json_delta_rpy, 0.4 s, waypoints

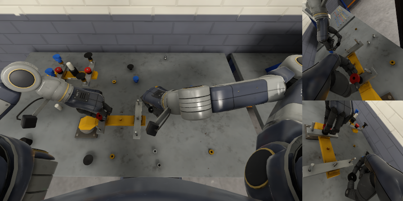R 317 -3 142, 3 2 -100, 73 68 4, 10, tips 18 29 106, 18 63 108, 6 45 63, -10 42 56, -22 41 51. L 292 192 146, 1 0 -100, 1 100 0, 22, tips 15 -27 124, 24 -63 126, 6 -65 125, -10 -43 56, -22 -42 51. Base. Head 0 60. Camera 100 1 594, 50 0 -87, 0 -100 0

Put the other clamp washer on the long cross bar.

{"right": {"position": {"x": -21.1, "y": 53.6, "z": -1.4}, "rotation": {"roll": 0.2, "pitch": -0.3, "yaw": -3.1}, "grip": 0.00, "thumb": {"thumb_x": -1.0, "thumb_y": 1.2, "thumb_z": -1.7}, "index": {"index_x": 0.9, "index_y": -5.4, "index_z": -1.9}, "middle": {"middle_x": 0.0, "middle_y": 0.1, "middle_z": 0.0}, "ring": {"ring_x": -0.1, "ring_y": 0.6, "ring_z": -0.6}, "little": {"little_x": 0.5, "little_y": 0.0, "little_z": -0.2}}, "left": {"position": {"x": -0.4, "y": 1.0, "z": 0.2}, "rotation": {"roll": -0.1, "pitch": 0.0, "yaw": 0.0}, "grip": 0.08, "thumb": {"thumb_x": 0.7, "thumb_y": -9.0, "thumb_z": -2.0}, "index": {"index_x": -0.9, "index_y": 5.7, "index_z": -2.0}, "middle": {"middle_x": -0.1, "middle_y": 3.5, "middle_z": -1.2}, "ring": {"ring_x": -0.3, "ring_y": -0.3, "ring_z": 0.5}, "little": {"little_x": 0.4, "little_y": -0.1, "little_z": 0.1}}, "base": {"forward": -0.2, "left": 0.1, "turn_left": 0.0}}
